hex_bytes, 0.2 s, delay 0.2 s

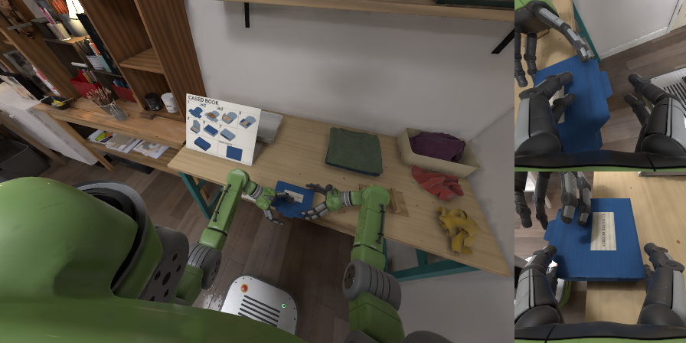R 228 695 366, -74 61 26, 33 -1 95, 126, tips 19 -71 147, 18 72 146, -18 74 146, -18 -73 146. L 120 691 313, 77 59 -26, -51 32 -79, 80, tips 18 48 147, 18 -48 147, -18 -48 146, -18 47 147. Base. Camera 736, 0 79 61, 100 0 0

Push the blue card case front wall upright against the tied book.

7FF7F981680B6F280A0008008008008008008008007F680D80080A80C8008008008008008005C4800800800800800800800800800800800800800800800
